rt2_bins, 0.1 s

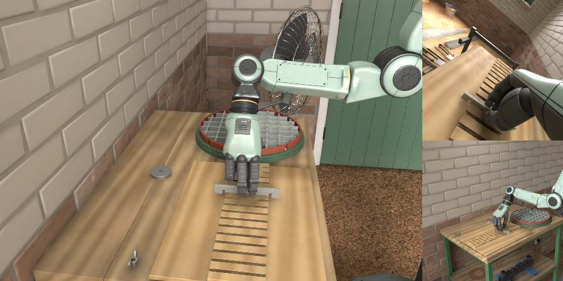R 573 8 28, 0 0 -100, 31 95 0, 5, tips 20 45 148, 31 69 150, 8 68 150, -13 48 79. Base. Camera 776 733 514, -14 -88 -44, -99 16 -1

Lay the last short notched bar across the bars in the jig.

0 128 128 128 128 128 128 255 128 130 128 128 126 128 128 126 128 128 128 128 128 128 128
